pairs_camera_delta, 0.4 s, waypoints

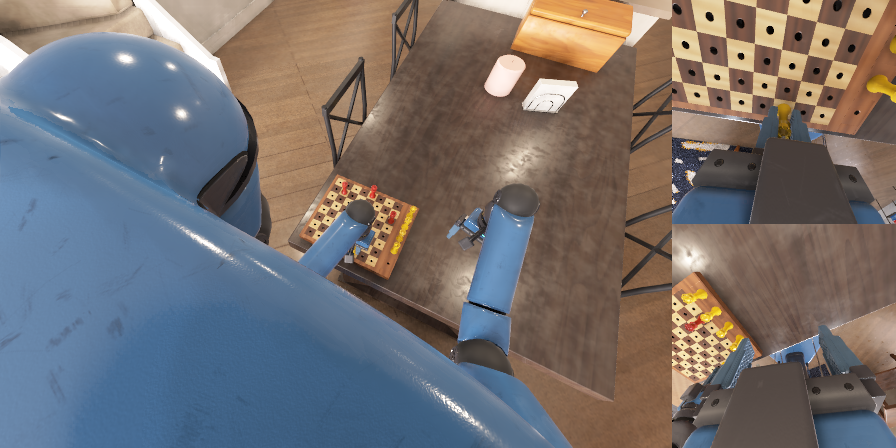R 356 57 761, 0 45 89, 72 62 -31, 94. L 60 76 915, 0 45 89, 89 41 -20, 19. Camera 911, 0 -45 -89

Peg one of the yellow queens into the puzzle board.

R: position x=+0 y=+0 z=+0 | L: position x=-1 y=+1 z=+2 rotation rx=+0.1 ry=+0.0 rz=+0.0 grip=-19
